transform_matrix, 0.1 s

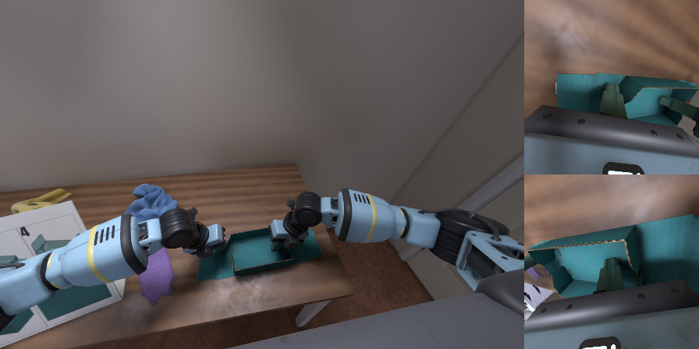R 424 -98 15, -1 40 -92, 2 -92 -40, 0. L 450 71 21, 14 -38 -91, -2 -92 39, 0. Base. Camera 170 -14 586, 73 -12 -68, -17 -99 0
right matrix: 1.000 0.021 -0.009 0.424 0.023 -0.916 0.401 -0.098 0.001 -0.401 -0.916 0.015; gripper: 0.000
left matrix: 0.990 -0.015 0.139 0.450 0.040 -0.922 -0.385 0.071 0.134 0.386 -0.913 0.021; gripper: 0.000
base: 0.000 0.000 0.000

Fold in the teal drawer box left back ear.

right matrix: 1.000 0.017 -0.016 0.422 0.022 -0.918 0.395 -0.097 -0.008 -0.396 -0.918 0.001; gripper: 0.005
left matrix: 0.990 -0.016 0.137 0.439 0.039 -0.923 -0.384 0.053 0.133 0.386 -0.913 0.026
